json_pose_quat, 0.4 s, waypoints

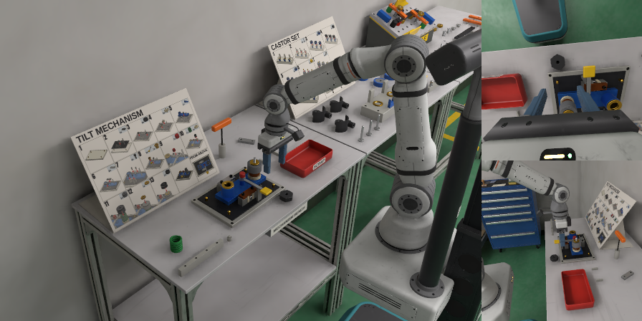R 452 121 116, 1 0 -100, 8 100 0, 60. Camera -320 1263 1081, 51 -64 -57, -78 -62 0
{"arm": {"position": [0.452, 0.121, 0.116], "rotation": [0.003, 0.038, 0.999, 0.001], "gripper": 0.060}}

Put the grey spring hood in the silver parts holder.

{"arm": {"position": [0.516, 0.125, 0.146], "rotation": [0.002, 0.038, 0.999, 0.001], "gripper": 0.063}}
